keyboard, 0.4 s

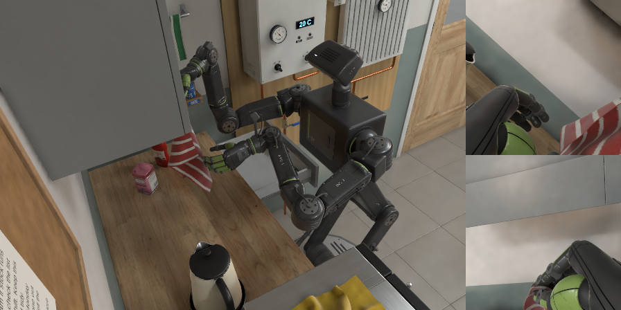R -235 593 1042, -1 57 -82, -93 -30 -20, 0, tips 14 42 124, 21 50 126, 4 49 127, -12 47 122, -28 49 109. L -152 773 978, -90 24 37, 38 0 93, 41, tips 15 -19 124, 21 -75 125, 4 -75 126, -13 -76 121, -28 -78 109. Base. Camera 2002, -6 62 78, 100 9 0

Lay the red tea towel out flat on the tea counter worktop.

L> a15 f5 w14 q1 x1 thumb 1 -1 0 middle 0 1 0 ring 0 1 0 little 0 1 0
